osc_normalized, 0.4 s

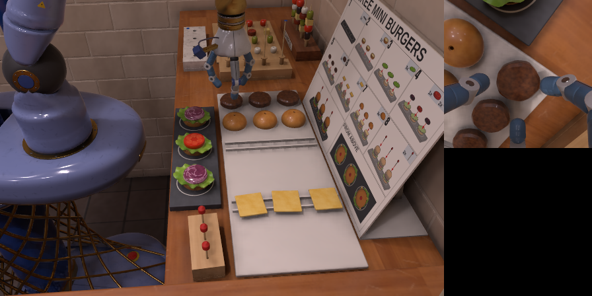R 429 176 963, 0 0 -100, -25 97 0, 56, tips 0 -40 146, 29 17 146, -30 17 146. Base. Camera 494 -612 1435, -9 76 -65, 99 10 -2

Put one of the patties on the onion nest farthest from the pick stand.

[0.004, 0.008, -0.170, 0.000, 0.000, 0.000, 0.08, 0.000, 0.007, -0.001, 0.000, 0.000, 0.000, 0.000, 0.000, 0.000, 0.000, 0.000, 0.000]
